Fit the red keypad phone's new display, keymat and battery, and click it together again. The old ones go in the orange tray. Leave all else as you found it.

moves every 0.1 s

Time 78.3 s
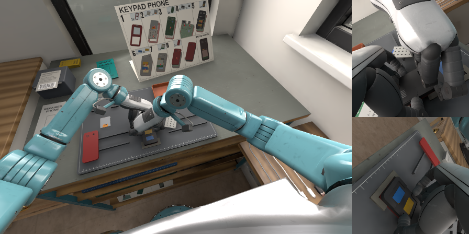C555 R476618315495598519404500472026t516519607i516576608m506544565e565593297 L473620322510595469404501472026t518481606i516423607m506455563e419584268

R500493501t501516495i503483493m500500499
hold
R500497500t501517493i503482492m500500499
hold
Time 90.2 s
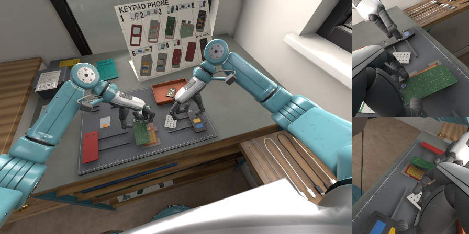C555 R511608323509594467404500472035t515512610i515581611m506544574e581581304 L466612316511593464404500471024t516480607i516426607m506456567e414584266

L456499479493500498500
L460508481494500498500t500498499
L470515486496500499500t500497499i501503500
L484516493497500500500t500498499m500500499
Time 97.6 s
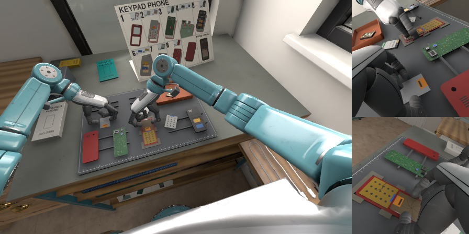C555 R474618322510594467404500472018t517524607i517570608m506545563e548581307 L433620326510594467404500471018t517477606i517430608m506456574e406575268

R505478508500503500500 Lt500499500i499501500
R511481522500508500500 Lt500500499i500502498m500500499
R518488536500513500500 Lt500498499i501505498m500500497
R523495544500516501500 Lt500496499i501506498
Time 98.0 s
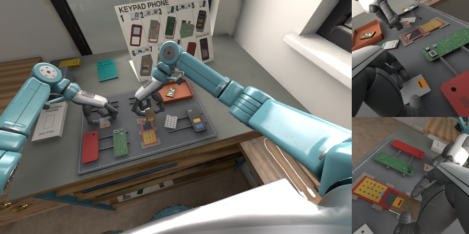C555 R478611331506594466402500483019t517523607i517570608m506545563e552578310 L433620326510594467404500471018t517477606i517431607m506456573e406575268

R524499546500516501500 Lm500500497
R524500547500517500500 Lt500494498i501507498m500500497
R524500547500517500500 Lm500500497
R523500545500516500500 Lm500500497
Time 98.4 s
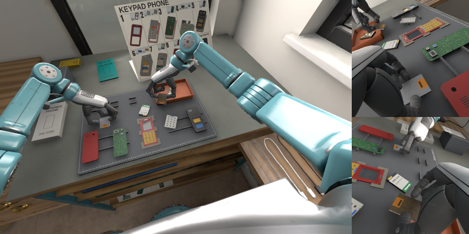C555 R488610350497594465400499507019t517523607i517570608m506545563e556574312 L433620326510594467404500471018t517477607i517431608m506456569e406575268

R522502540500514500500
R516505529501511499500 Lm500500497
R509509517501507499500
R503507508 Lm500500497
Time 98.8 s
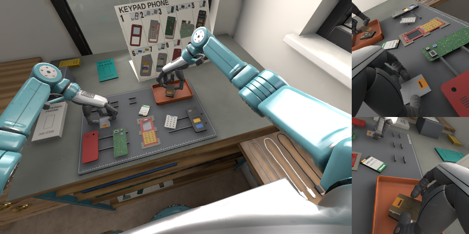C555 R495612363492594466403500523019t517523607i517570608m506545563e556570314 L433620326510594467404500471018t517477607i517431608m506456566e406575268

hold
hold
Lm500499498
hold
R501503500 L500498500
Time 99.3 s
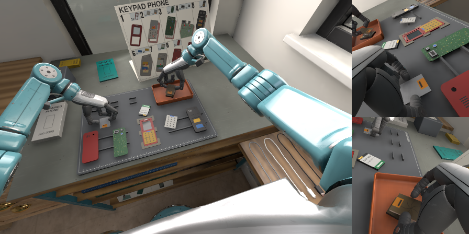C555 R495613364492594466403500524019t517523607i517570608m506545563e556570314 L433620326510594467404500471019t517477607i517431608m506455563e406575268

R502508500 L500495500
R503511500 L501490500
R502510500 L503483499
R501507500 L513480498499500501500
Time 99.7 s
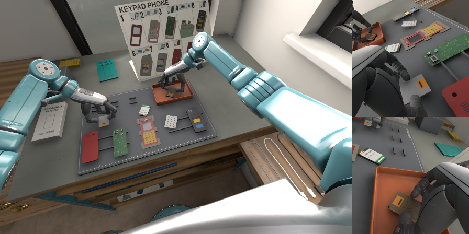C555 R496617364492594466403500524019t517523607i517570608m506545563e556571314 L433615326510594467404500471019t517477607i517431608m506455562e405574268

L529484497498500501500
L542491497497500501500
R501501500 L547497496497500502500
L549500496497500502500
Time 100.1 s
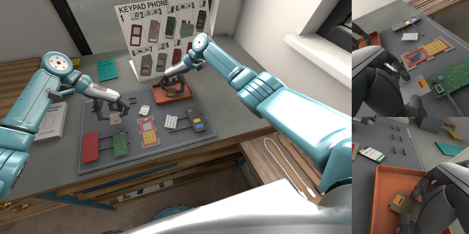C555 R496617364492594466403500524019t517523607i517569608m506545563e555571314 L448611324507593464404496471019t517477607i517431608m506455562e409577269

L550500496497500501500e517502508
L547502496497501501500e515498509
L543506496497500501500e517500508
L532511497498500501500
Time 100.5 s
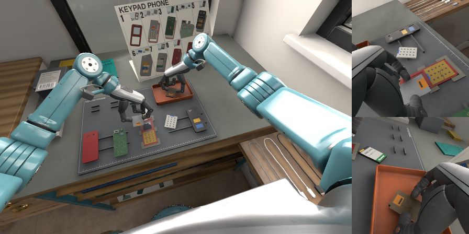C555 R496617364492594466403500524019t517523607i517570608m506545563e555571314 L468612322505591459404493472019t517477607i517431608m506455562e417577272

L517515498
L506513500
L501507500
L500502500
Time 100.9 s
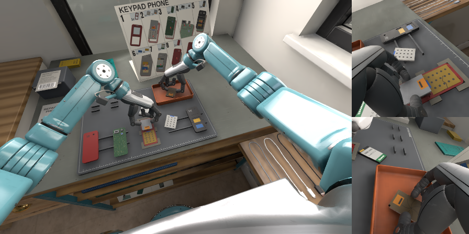C555 R496617364492594466403500524019t517523607i517570608m506545563e555571314 L473617322505591459404492472019t517477607i517431608m506455562e420579273

hold
hold
Rt500503499i500497499 L499502500
Rt500501500i500499500 L500504501499500500500
Rt500499500i500501500 L500505501
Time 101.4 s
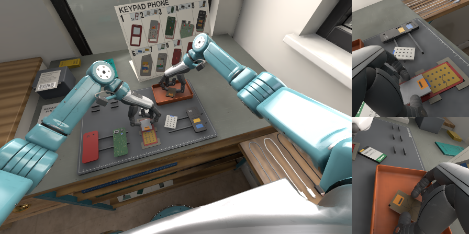C555 R496617364492594466403500524019t517523607i517570608m506545563e555571314 L473618322505591459404492472019t517477607i517431608m506455562e420579273

Rt500498500i500502500 L500503500
Rt500497500i500503500 L500502500
R500498499t500496500i500504500 L500502500
R501491497500497500500t500498500 L500501500
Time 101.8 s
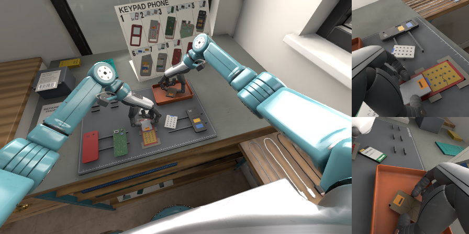C555 R496617364492594466403500524023t517520607i517573608m506545563e556571314 L473619322505591458404492472019t517477607i517431608m506455562e421579272

R503483494500493500500m500499504
R505482488500488500500t499500500m500499506 L501500502
R507487483500484500500m500500506 L502500503
R509492481500482500500m500500506
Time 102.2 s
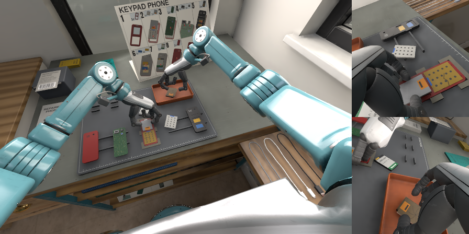C555 R498611359497594466400500508024t516519607i517574608m506544568e557570314 L473619323505591458404492472019t517477607i517431608m506455562e421579273

R509493480500481500500m500500505 L501500501
R508494480500481500500m500500504
R508495481499482500500
R506496485499486500500
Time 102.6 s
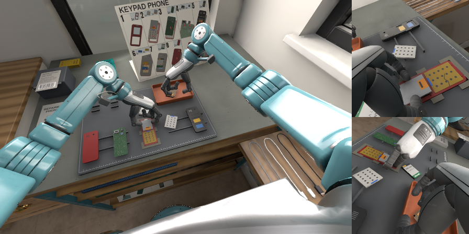C555 R502609351506594467402500481025t516519607i517574608m506544574e558570314 L473619323505591458404492472019t517477607i518431608m506455562e422579273

R504497490499490500500m500500501
hold
R501499499500498500500
hold
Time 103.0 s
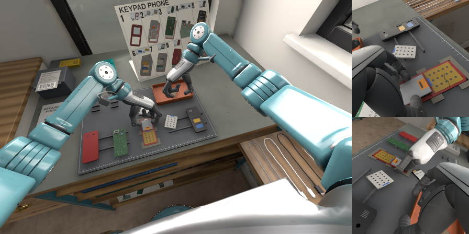C555 R504608348509594467404500472025t516519607i517574608m506544574e558570315 L473619323505591458404492472019t517477607i518431608m506455562e422579273

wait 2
Lt500497499i500503499
Lt499500500i500501500
Lt500501500i500499500
Lt500502500i500498500
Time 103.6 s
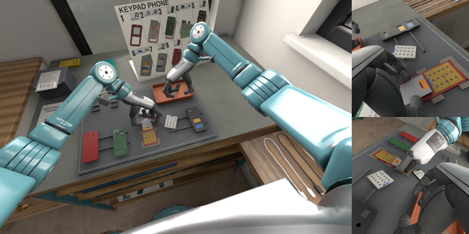C555 R504608348509594467404500471025t516519607i517574608m506544574e558570315 L473619323505591458404492472019t517478607i518431608m506455562e422579273

Lt500503500i500497500
hold
Lt500500499i500498500m500501503
hold
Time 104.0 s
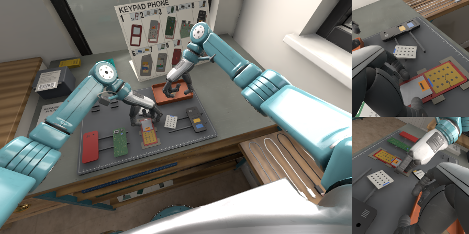C555 R504608348509594467404500472025t516519607i517574608m506544574e558570315 L473619323505591458404492472023t517480607i517428608m506456563e422579273

Lt500499500
Lm500500501
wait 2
L499497500
L499491500
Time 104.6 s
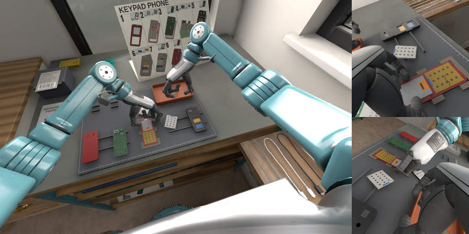C555 R504608348509594467404500472025t516519607i517574608m506544574e558570315 L473618323505591458404492472023t517480607i517428608m506456566e421579273

L499489500i499500500m500500503
L500493499m500500506
Lm500500506
L500500500t500499499m500500505
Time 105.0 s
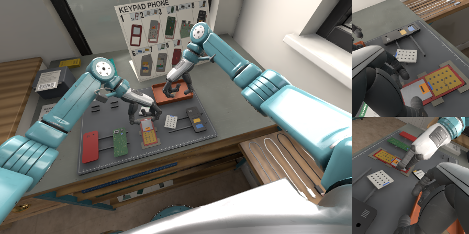C555 R504608348509594467404500472025t516519607i517574608m506544574e558570315 L473615322505591458404492472022t517479607i517428608m506456571e421578273

hold
R499500498 L499499500t499502500i500497500
R494501491 L495492498t499505500i500495499m500500501
R488502482e506509496 L488485496501500500500
